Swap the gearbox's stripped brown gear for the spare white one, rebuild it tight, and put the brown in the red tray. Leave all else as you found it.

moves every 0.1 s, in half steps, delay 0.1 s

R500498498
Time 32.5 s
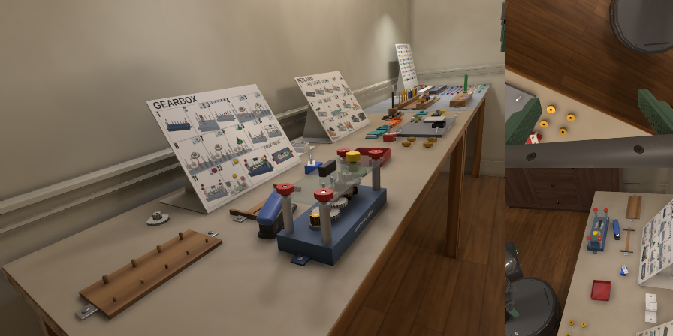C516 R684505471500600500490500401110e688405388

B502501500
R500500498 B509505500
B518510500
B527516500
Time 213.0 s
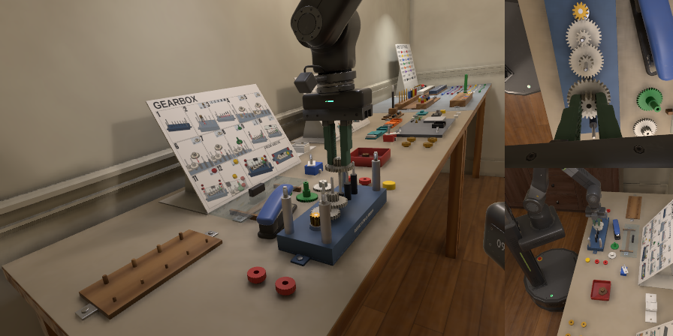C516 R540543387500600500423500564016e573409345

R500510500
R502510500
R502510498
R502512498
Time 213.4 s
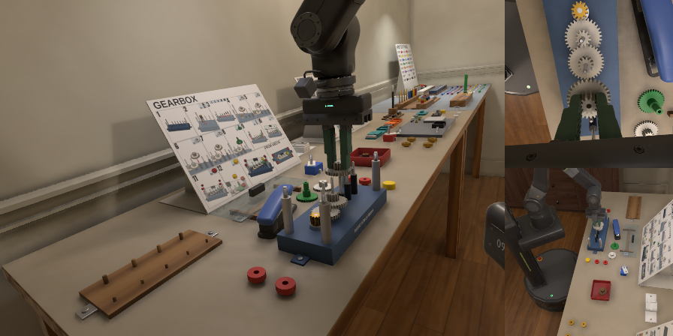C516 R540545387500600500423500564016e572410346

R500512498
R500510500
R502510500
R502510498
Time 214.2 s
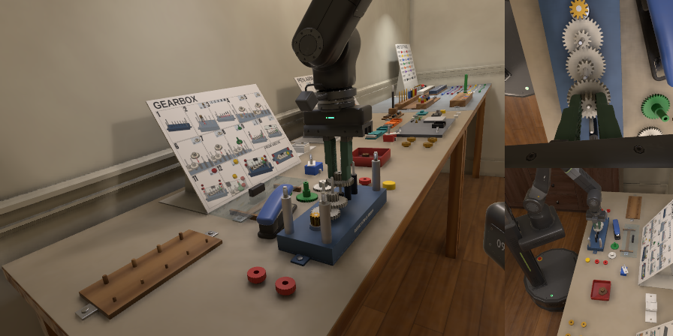C516 R540551387500600500423500564016e568412348

R500510498
R500510498
R502510498
R502512500
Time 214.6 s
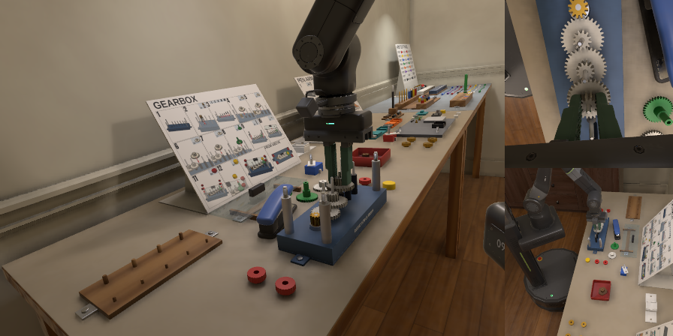C516 R540553387500600500423500564016e566414350

R500512498
R500508498
R500502498500500500515
R500500500500500500513
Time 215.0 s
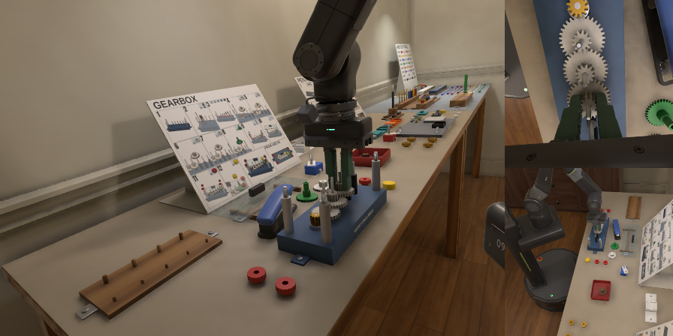C516 R540555387500600500423500564016e564415351

hold
R502500498
hold
hold
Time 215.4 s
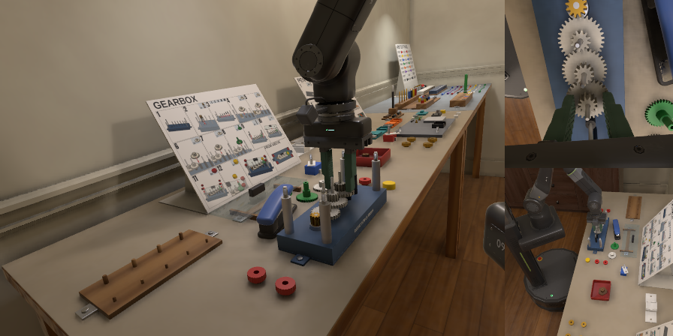C516 R540556387500600500423500564029e564415351

hold
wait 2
R502470500
R502440500
R502420498
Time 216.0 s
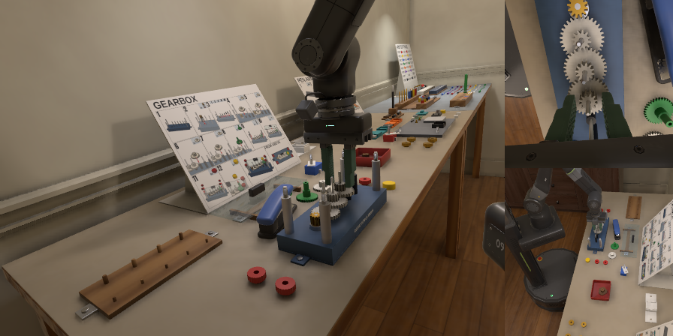C516 R540552387500600500423500564029e566414350

R500418502
R500436522
R501462548500498500500
R502492576
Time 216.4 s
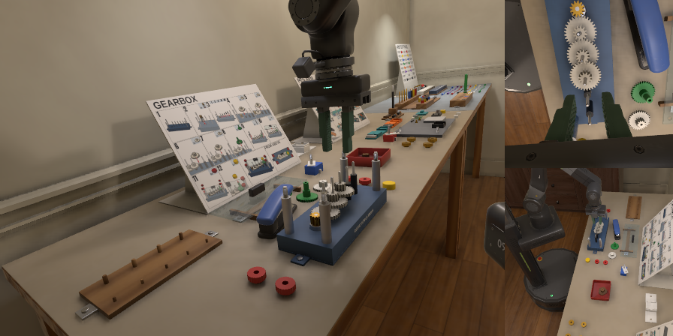C516 R540537390500600500423500563029e577408343

R502514596
R501526606
R501532604
R502542594
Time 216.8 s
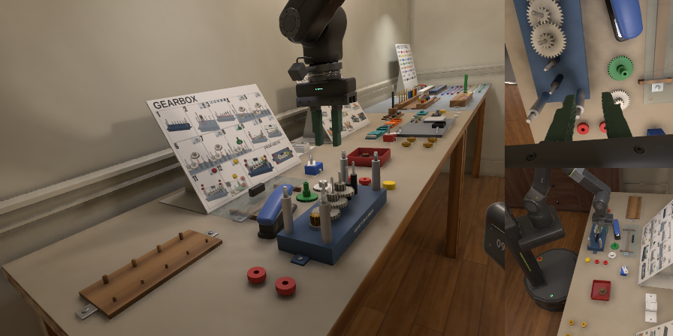C516 R540540411500600499422500563029e573412355

R503554582502498500500
R501568566
R501576550
R501572528
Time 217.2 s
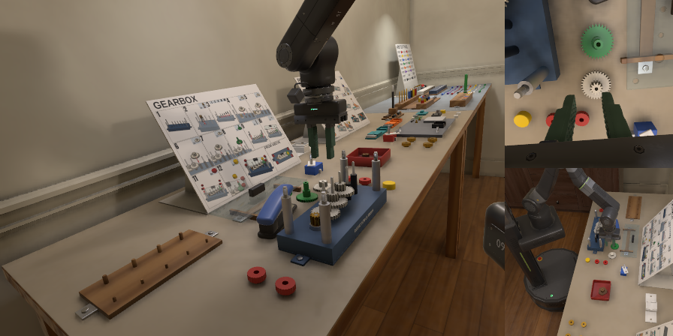C516 R540553428500600499422500562029e566423371

R501560512
R500534502
hold
R502498498
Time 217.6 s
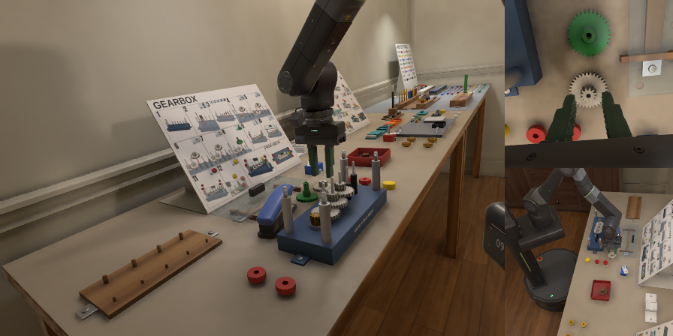C516 R540564431500600500422500562029e561431379

hold
hold
hold
R500514498
R500528498
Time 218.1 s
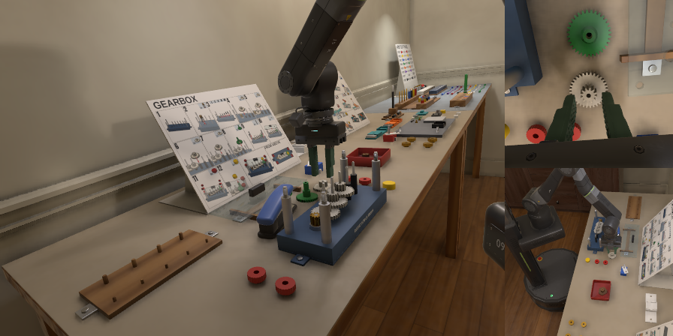C516 R540564431500600500422500562029e561431379

R502528498
R502518498
R502510498
hold
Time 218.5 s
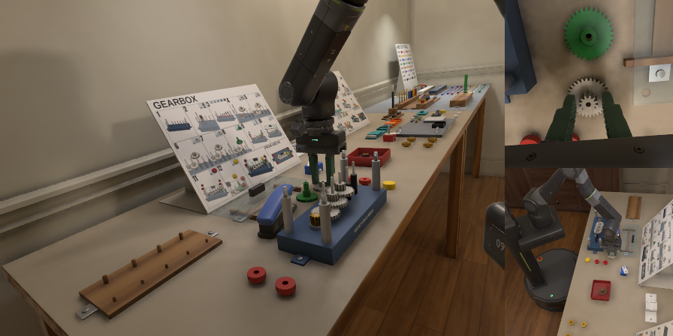C516 R540569431500600500422500562029e559434381

hold
R502498498500500500479
hold
hold
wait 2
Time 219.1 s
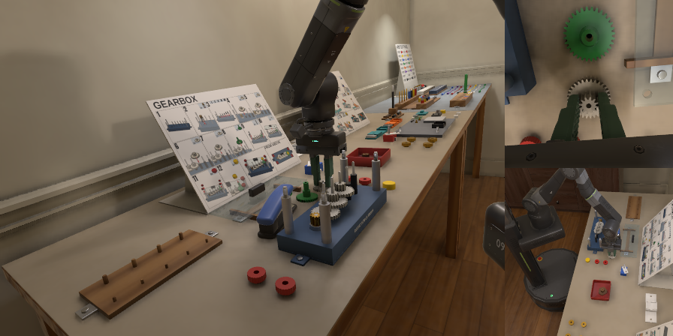C516 R540569431500600500422500562016e559434382

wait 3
R502476498
R502450498
R501422494
R503406490
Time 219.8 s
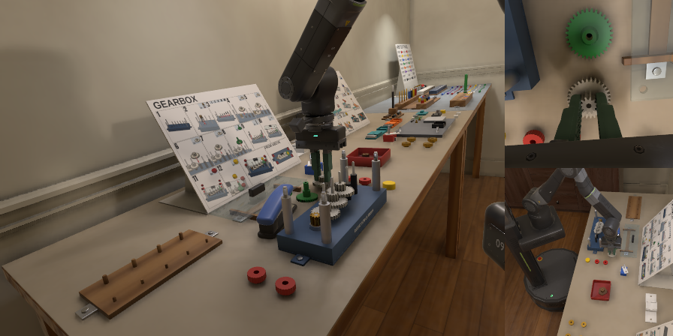C516 R540565431500600500422500562016e561431379

R504402477
R506410461
R508426443
R510444428
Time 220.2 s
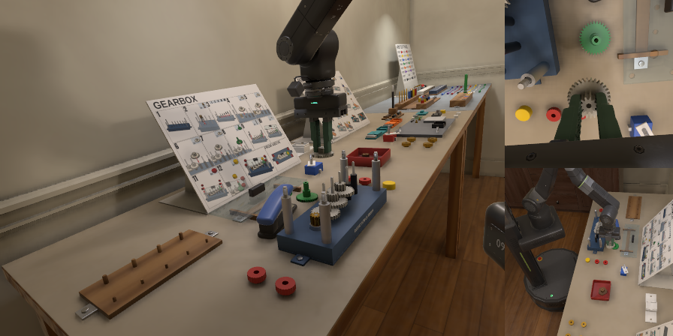C516 R541545426500600500422500562016e569420368

R513466414
R514484404
R514502400
R512514404
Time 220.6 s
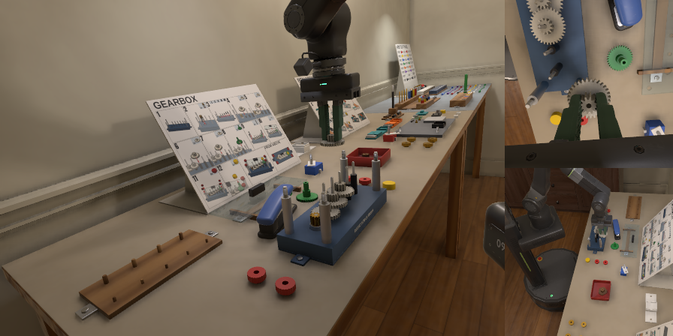C516 R543537409500600500422500562016e576411353

R509526431
R506532461
R502522484
hold
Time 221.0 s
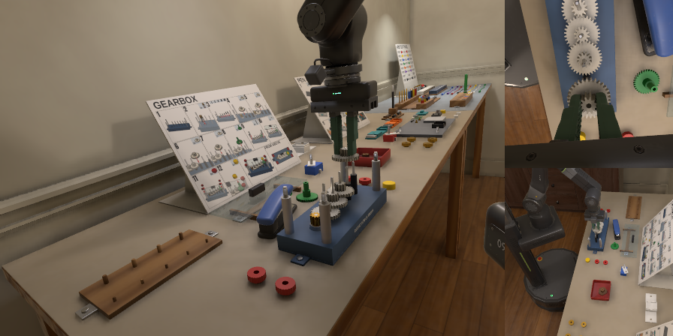C516 R545542394500600500422500562016e576409347

hold
R502498500
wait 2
R500500498
R500502498
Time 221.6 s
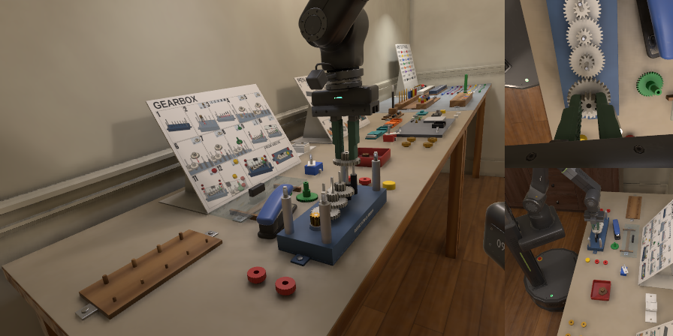C516 R545543393500600500422500562016e576409348

R500506498
R500508498
R500510498
R502510498
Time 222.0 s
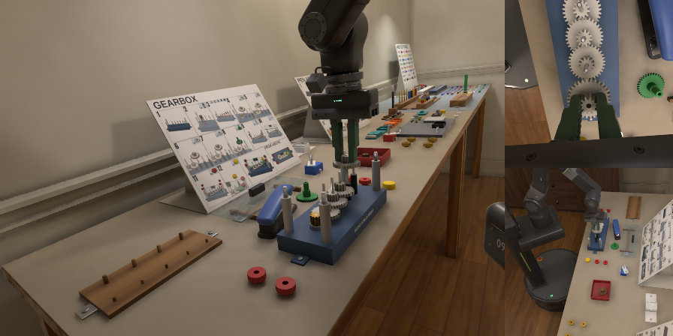C516 R545544393500600500422500562016e574410348

R502510498
R502510500
R502512500
R500512498
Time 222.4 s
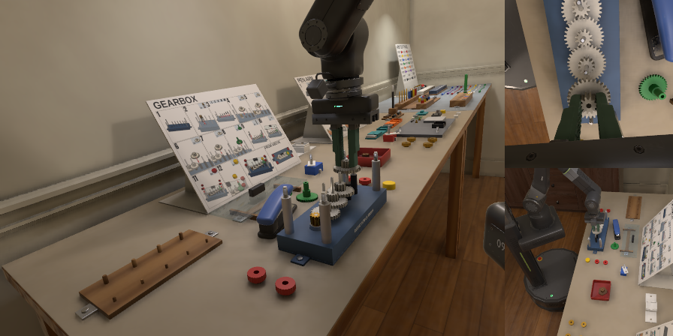C516 R545547393500600500422500562016e573411350

R500510498
R502510498
R502510498
R502510498
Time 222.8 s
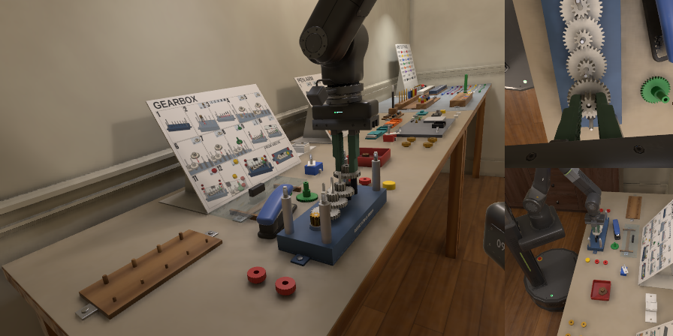C516 R545549393500600500422500562016e571412351

R502510500
R502510500
R500510498
R500510498
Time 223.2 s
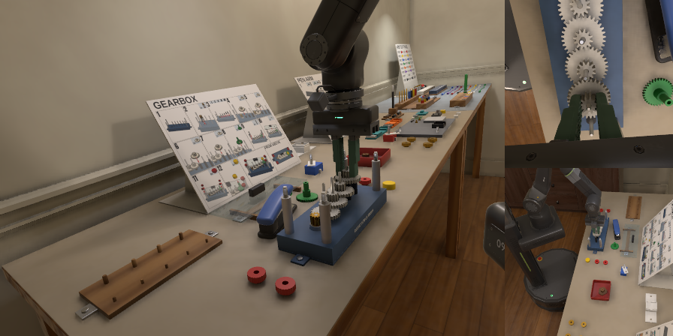C516 R545552393500600500422500562016e569413353

R502508498
R502504498500500500515
R502500500500500500513
R500500500
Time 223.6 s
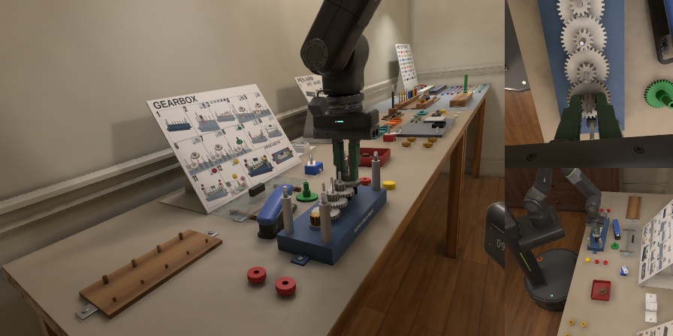C516 R545553393500600500422500562016e568414354

hold
hold
hold
hold
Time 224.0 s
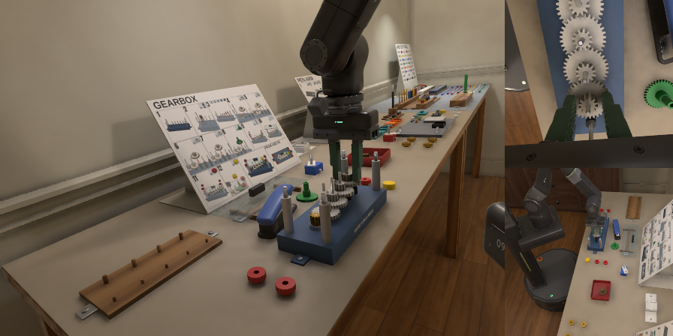C516 R545554393500600500422500562029e568414354

hold
R502472498
R502446498
R500436498
R496446502500500500497
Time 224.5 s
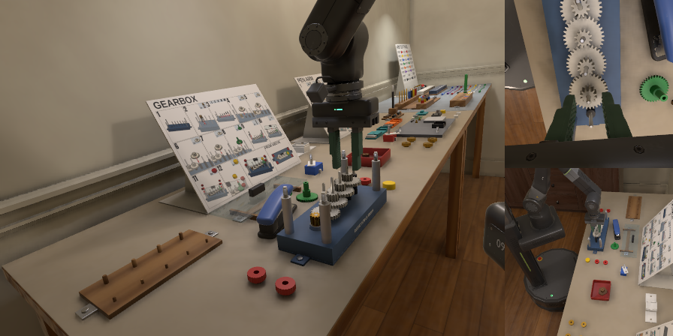C516 R545546393500600500422500562029e572411351

R486474520500500500507
R474504539
R460530559
R453544569
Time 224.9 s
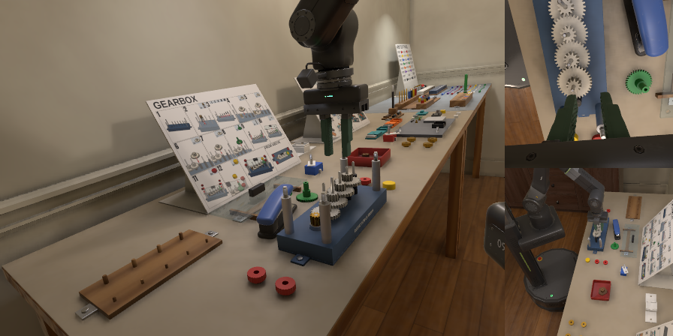C516 R541543399500600500422500562026e574411350

R449552572
R451552570
R462548554
R476540535
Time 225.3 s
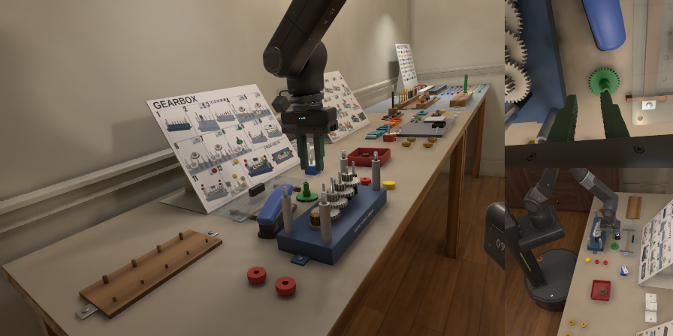C516 R530554414500600499422501562026e561421364

R490522515
R498506504
hold
hold
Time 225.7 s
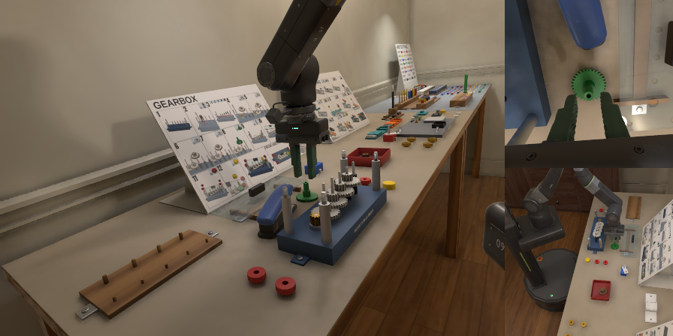C516 R528558418500600500422500562026e557427369

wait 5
R502516498
R502532498
R502534498
R502524498
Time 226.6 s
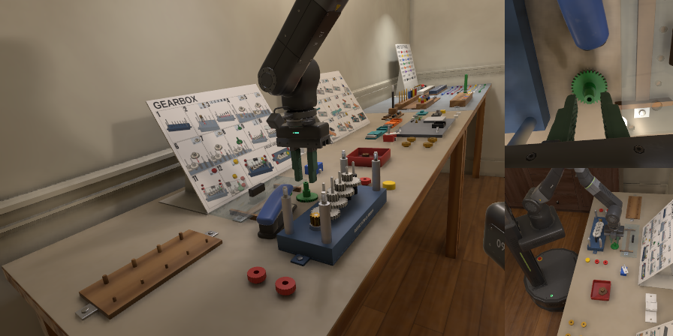C516 R528562418500600500422500562026e555429370

R502512498
R502504498
hold
R502498498500500500474
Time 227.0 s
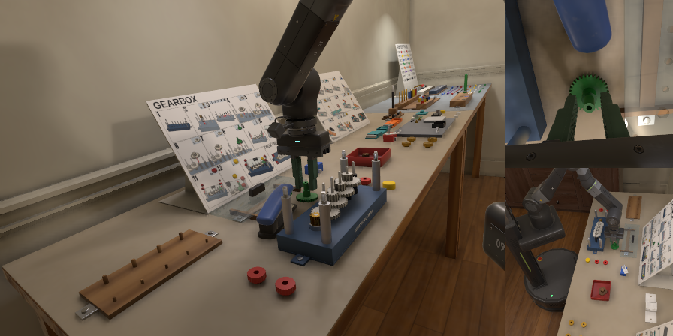C516 R528566418500600500422500562026e554431372

hold
hold
hold
hold
hold
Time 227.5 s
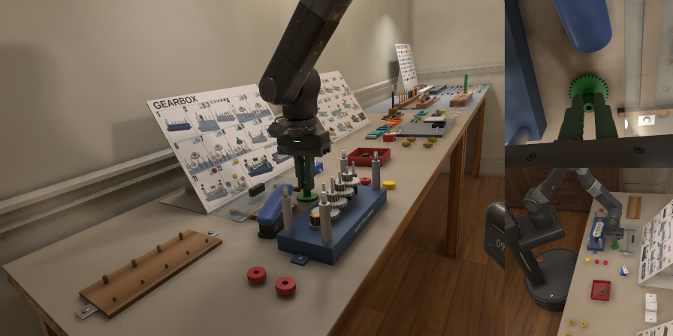C516 R528565418500600500422500562011e554430372

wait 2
R502474498
R504446496
R507418493
R515404488
